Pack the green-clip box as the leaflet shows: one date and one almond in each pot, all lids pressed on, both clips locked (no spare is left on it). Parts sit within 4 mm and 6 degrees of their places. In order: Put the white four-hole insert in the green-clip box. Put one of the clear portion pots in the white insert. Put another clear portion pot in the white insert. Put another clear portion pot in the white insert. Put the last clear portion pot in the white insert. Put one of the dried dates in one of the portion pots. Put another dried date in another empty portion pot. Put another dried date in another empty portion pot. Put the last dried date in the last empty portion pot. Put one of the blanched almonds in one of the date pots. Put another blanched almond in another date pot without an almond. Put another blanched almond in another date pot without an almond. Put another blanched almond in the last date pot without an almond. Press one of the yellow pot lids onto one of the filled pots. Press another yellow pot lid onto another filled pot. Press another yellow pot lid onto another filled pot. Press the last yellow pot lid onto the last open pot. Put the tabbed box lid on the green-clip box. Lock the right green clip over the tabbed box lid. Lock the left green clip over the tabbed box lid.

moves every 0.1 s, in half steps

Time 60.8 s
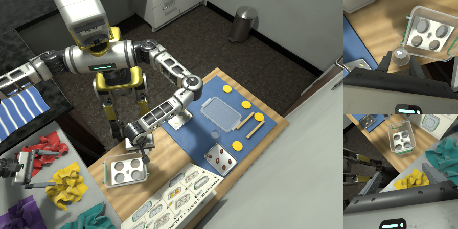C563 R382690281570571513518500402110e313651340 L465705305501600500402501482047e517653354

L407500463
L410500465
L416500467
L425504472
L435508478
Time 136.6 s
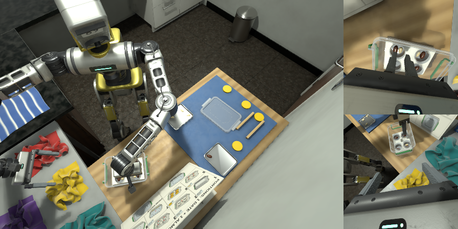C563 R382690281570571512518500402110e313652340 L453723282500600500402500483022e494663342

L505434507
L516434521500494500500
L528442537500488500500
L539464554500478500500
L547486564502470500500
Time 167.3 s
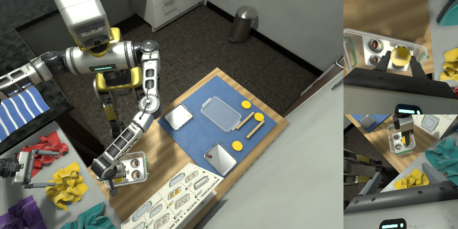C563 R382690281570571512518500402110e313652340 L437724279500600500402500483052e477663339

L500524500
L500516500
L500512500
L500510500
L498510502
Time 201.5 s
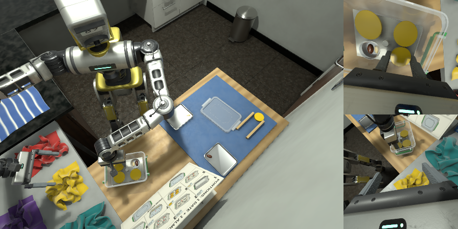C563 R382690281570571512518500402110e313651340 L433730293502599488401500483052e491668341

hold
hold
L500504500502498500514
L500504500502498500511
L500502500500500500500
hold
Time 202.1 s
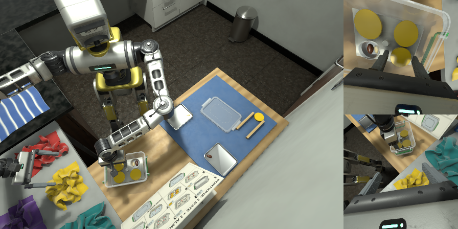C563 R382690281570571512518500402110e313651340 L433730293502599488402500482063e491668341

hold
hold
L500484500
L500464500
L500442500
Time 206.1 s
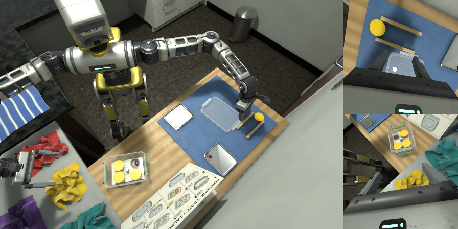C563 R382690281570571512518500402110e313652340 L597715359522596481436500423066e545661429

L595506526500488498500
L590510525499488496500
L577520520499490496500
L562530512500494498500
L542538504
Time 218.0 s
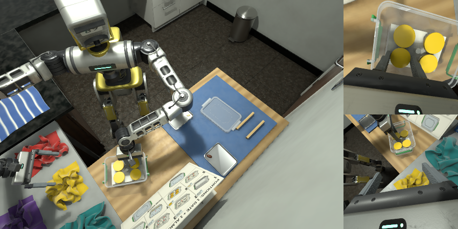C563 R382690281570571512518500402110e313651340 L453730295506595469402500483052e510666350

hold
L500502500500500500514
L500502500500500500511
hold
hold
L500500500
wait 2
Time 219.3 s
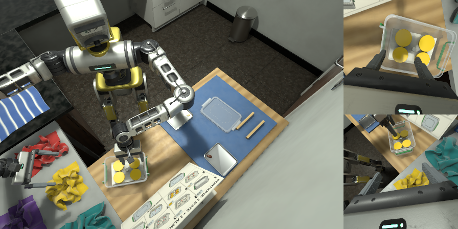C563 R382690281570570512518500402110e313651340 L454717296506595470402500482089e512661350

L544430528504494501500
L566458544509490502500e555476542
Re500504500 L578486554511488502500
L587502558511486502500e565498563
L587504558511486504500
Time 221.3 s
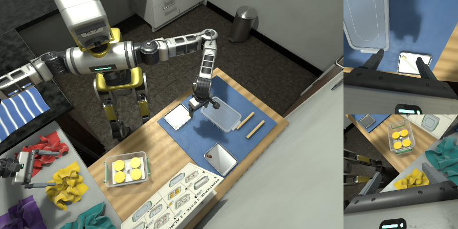C563 R382690281570570512518500402110e313652340 L535714364502600497421500439088e543662435

L555512583502486502500
L547516583502486502500
L540518582504486501500
L532522571504488501500e464506558
L526528560502490502500
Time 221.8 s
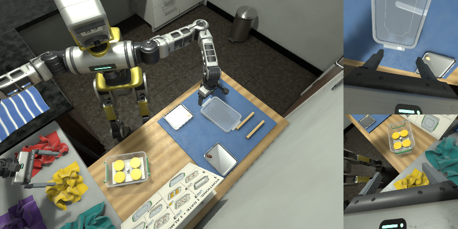C563 R382690281570570512518500402110e313651340 L546719385500600500429500430088e534663455

L518536539502492502500
L509540523
L503534507
L502526502
L500514500
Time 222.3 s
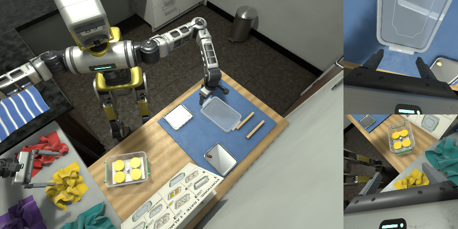C563 R382690281570571512518500402110e313651340 L548727389500600501431500428088e531663458

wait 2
L500500500
L500502500
L500512498
L500520498
L500524498
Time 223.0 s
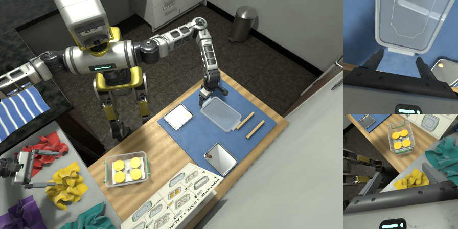C563 R382690281570571512518500402110e313651340 L548730389500600501431500428088e531663458

L500526498e502506500
L502520498
L502514498
hold
L500504500
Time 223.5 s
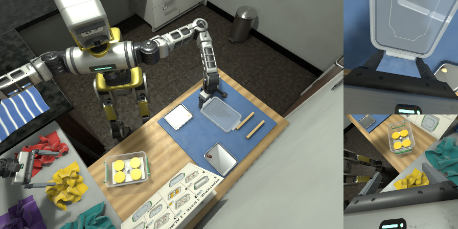C563 R382690281570571512518500402110e313651340 L548734388500600501431500428088e532663457

hold
hold
L500500500500500500460
L500500500500500500460
L500500500500500500460
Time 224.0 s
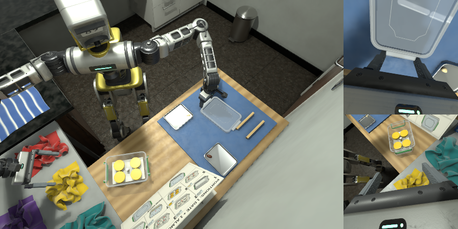C563 R382690281570571512518500402110e313651340 L548735388500600501431500428075e532663457

L500500500500500500490
L500500500500500500490
L500500500500500500490
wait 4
L500484500
L500470500
L500464500
L500466500
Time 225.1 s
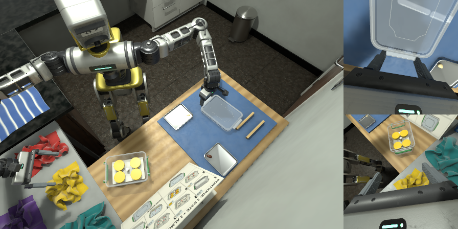C563 R382690281570571512518500402110e313651340 L548729389500600501431501428075e532663458

L500470500
L498476500
L498486500
L500494500
hold
hold
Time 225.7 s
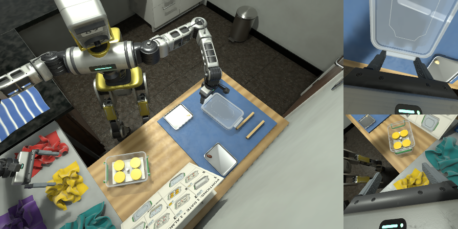C563 R382690281570571512518500402110e313651340 L548724389500600501431501428075e531663458

L497486496e500508500
L492472491498496500500
L485458485498494500500
L479450478500492500500
L469452467500490500500
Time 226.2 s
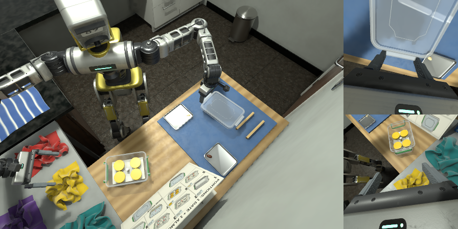C563 R382690281570571512518500402110e313651340 L545716386500600500434500425075e532663457

L459460459500488500500
L455472456500482500500
L455484456500476500500
L450494451500474500500
L444496444500474500500
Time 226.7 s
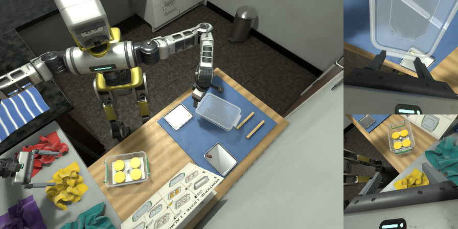C563 R382690281570571512518500402110e313651340 L533710374500600500449500414075e539662445

L439496441500474500500
L437496439500474500500
L437498439498476500500
L437498439498476500500
L438496441500474502500
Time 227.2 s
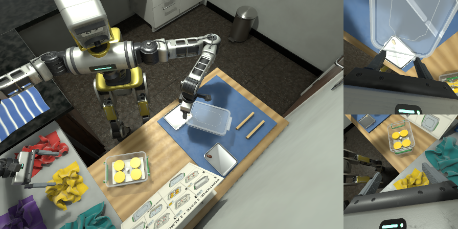C563 R382690281570571512518500402110e313651340 L517709358501600500470500405075e546661423

L438496441500474502500e506492405
L439498439498474500500
Re500500500 L439498439498474500500e492488408
L438498441500474500500
L436496441500476500500
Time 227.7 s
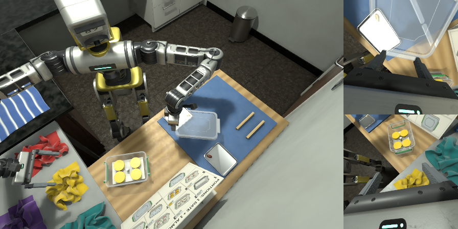C563 R382690281570571512518500402110e313651340 L500708342500600500493500400075e545659398

L434500444500482500500
L432500446498488500500
L431500448498492500500
L429500451498494500500e458490423
L429500451500496500500
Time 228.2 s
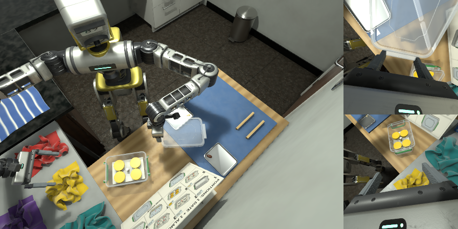C563 R382690281570571512518500402110e313651340 L482708327500600500505500400075e536657375

L429498451
L430500453500496500500
L430500453498496500500
L429498451498496500500
L427498451
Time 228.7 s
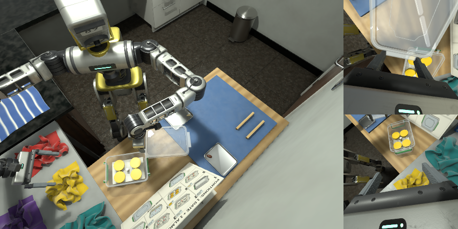C563 R382690281570571512518500402110e313651340 L463708314500600501508501400075e521656357

L427498451500496500500
L429500451
L431500450498496500500
L431502450498496500500
L429502451498496500500
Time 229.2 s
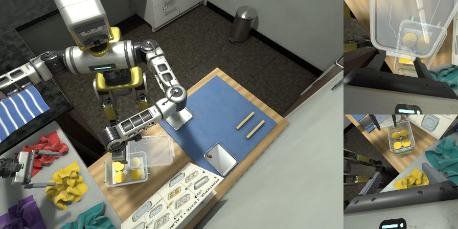C563 R382690281570571512518500402110e313651340 L444708301500600501512501401075e501656345

L427502451
L432500452498496500500
L436500455
L443502458498496500500
L448504463498496498500
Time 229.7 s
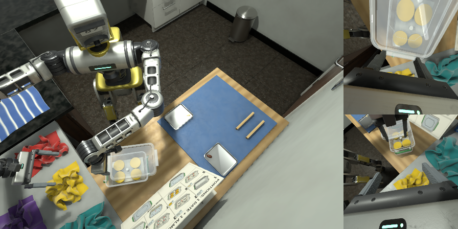C563 R382690281570571512518500402110e313651340 L426708289500600501515501401075e478656339

L455510470
L465516476
L478522484500500500500
L488526490
L495522497
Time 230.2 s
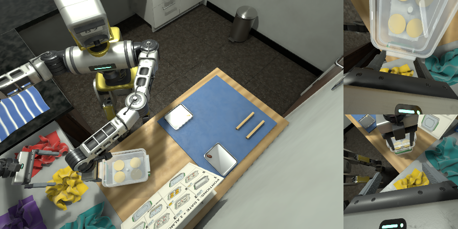C563 R382690281570571512518500402110e313651340 L418713284500600500516500401075e464659339

L500516498
L502508500
hold
hold
L500502502500498500500
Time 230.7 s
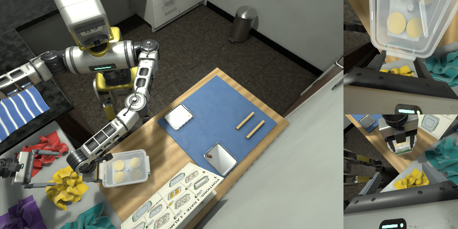C563 R382690281570571512518500402110e313651340 L418715284500600500516500401075e464660339

L500504502
L500508502
L500510500
L500512500
L500510500
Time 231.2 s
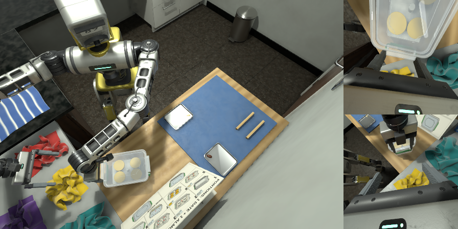C563 R382690281570571512518500402110e313651340 L418718284500600500517500401075e464661339

L500510500
L500508500
L500508500
L500506500
hold
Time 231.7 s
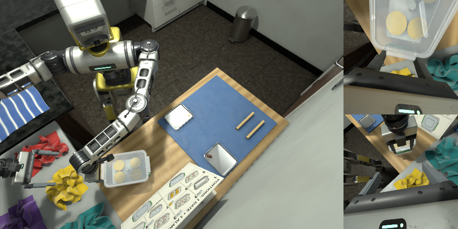C563 R382690281570571512518500402110e313651340 L418720284500600500517500401075e464662339

hold
L500500500500500500514
hold
hold
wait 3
L500484500
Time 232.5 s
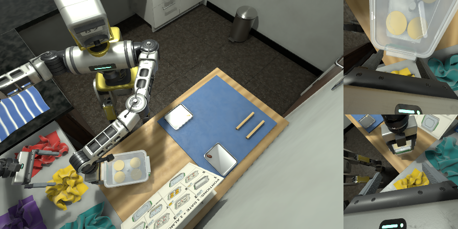C563 R382690281570571512518500402110e313651340 L418720284500600500517500401089e464662339

L502466502
L519454504
L540454506500500500460
L561470510500500500460
L574488512500500500460
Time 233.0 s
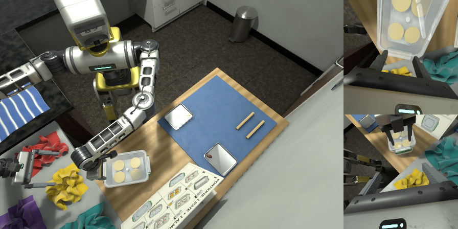C563 R382690281570570512518500402110e313651340 L425710285500600500517500401053e474657339

L580498515502500500461
L580502513
L572508512
L559514511
L536526507
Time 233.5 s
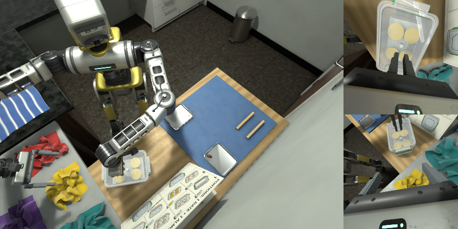C563 R382690281570570512518500402110e313651340 L445711289500600500517500401014e493658342

L517534503500500500500
L504530501
L502520500
L500512500
hold
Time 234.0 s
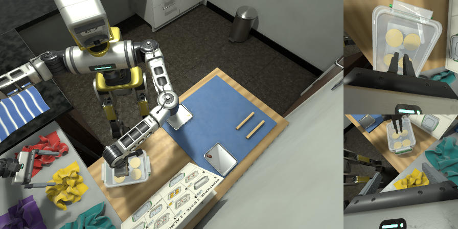C563 R382690281570571512518500402110e313651340 L447718289500600500517500401014e495661342

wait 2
L498502498
L498506498
L498510500
L498514500
L498518500
L498520500
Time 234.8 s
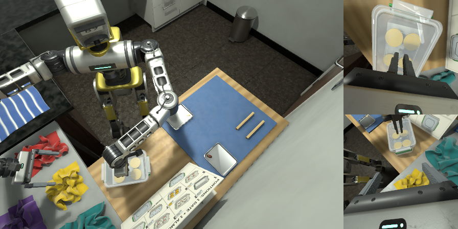C563 R382690282570571512518500402110e313651340 L447718289500600500517500401014e495661342

L498522500
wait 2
R510514498 L498518500
R522526498502500498500 L498514500
R536540497501500496500 L498512500
R544548497501500494500
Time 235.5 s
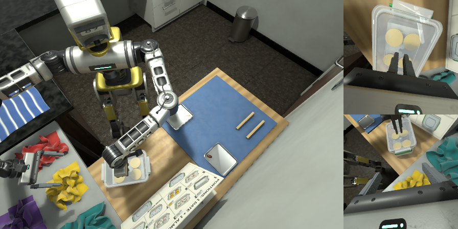C563 R386695282571569513517500402110e314653338 L447718289500600500517500401014e495661342

R551556498501500494500
R552558496501502494500
R554558496501502494500
R553558498501500494500
R553556500501500496500
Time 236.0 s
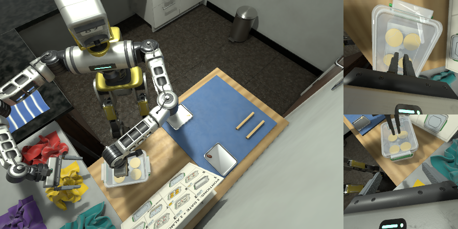C563 R400710281575565513517500402110e320661333 L447718289500600500517500401014e495661342

R551552502
R547546503
R542540504
R536532505
R529526504
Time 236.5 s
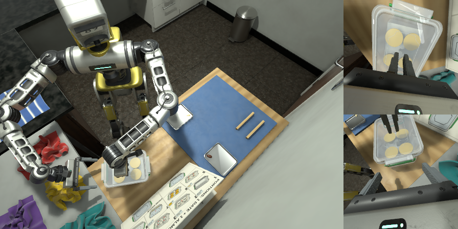C563 R412721282575565513517500401110e327667329 L447718289500600500517500401014e495661342

R521518502
R513512502
R506506501e504496497
hold
hold
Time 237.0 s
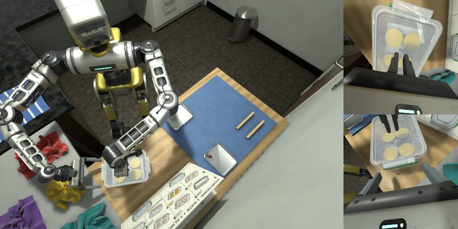C563 R416724283575565513517500401110e329667328 L447718289500600500517500401014e495662342

R500500498
R502502498
R508508500
R513514502
R516518501
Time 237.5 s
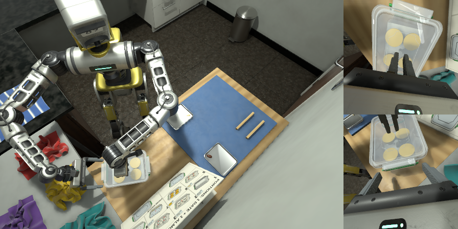C563 R417725283575565513517500401110e331668328 L447718289500600500517500401014e495662342

R516516501
R515514501
R510510500
R506506499
hold
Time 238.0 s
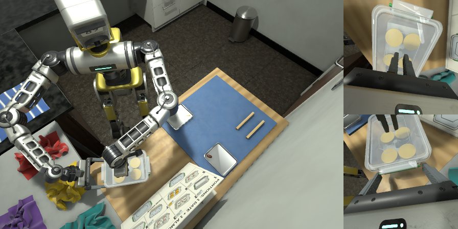C563 R421728284575565513517500401110e333670327 L447718289500600500517500401014e495662342

hold
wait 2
R500502500500500498497
hold
R500500498500500500497
R500500498
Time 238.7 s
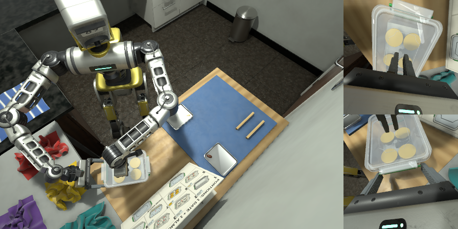C563 R421728284576564513517499401104e333670327 L447718289500600500517500401014e495662342

R500502498500500500497
R500502500
R500500498500500500497
hold
R500500498502500500497
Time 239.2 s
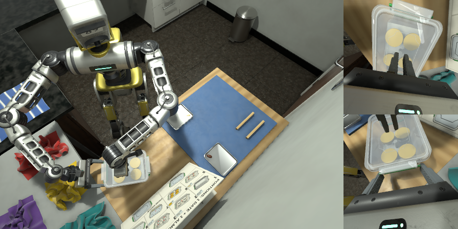C563 R420728284576564513517500401095e333670327 L447718289500600500517500401014e495662342

R500502500
R500502500500502500497
hold
hold
R502502498500500500500
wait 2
R498502498
R495502497
R491502496 L500512502
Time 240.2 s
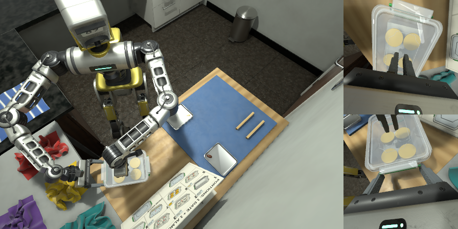C563 R420728284576564513517500401095e333670327 L447718289500600500517500401014e495662342

R487502496
R483500495
R481498496
R483494495
R485490495
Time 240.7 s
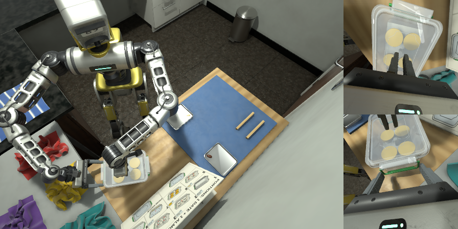C563 R417728283576564513517500401095e331670328 L446718289500600500517500401014e495662342

R487488496
R489486496
R491484498
R495484497
R500486498
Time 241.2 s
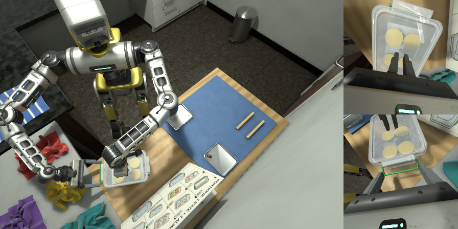C563 R415725283575565513517500401095e329668328 L446718289500600500517500401014e495662342

R500486498
hold
R502494500
hold
hold
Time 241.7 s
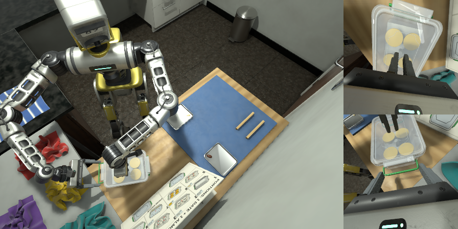C563 R414723283575564513517500401095e328667329 L446718289500600500517500401014e495662342

hold
hold
hold
hold
R502498500
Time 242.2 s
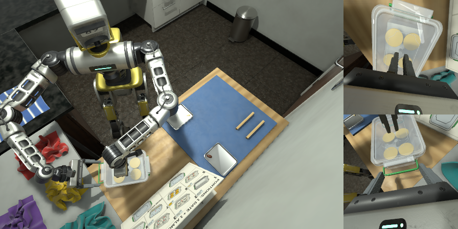C563 R414723283576564513517500401095e328667329 L446718289500600500517500401014e495662342

R504494499
R504490501
R506488501
R508490500
R508492500
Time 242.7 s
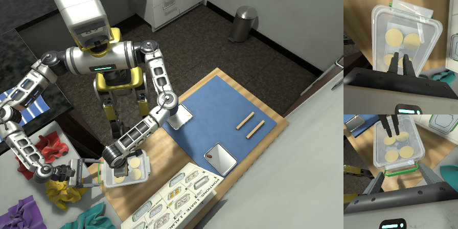C563 R415720283576564513517500401095e328666329 L447718289500600500517500401014e495662342

R509494502
R511496502
R511498502
R513498502
R513500502
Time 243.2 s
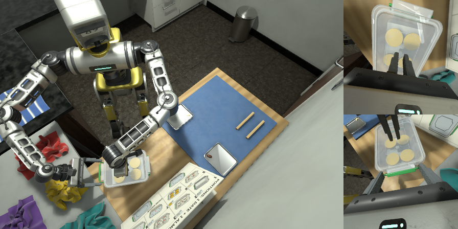C563 R418718283576564513517500401095e329665328 L447718289500600500517500401014e495662342

R511500502
R508502500
hold
hold
hold
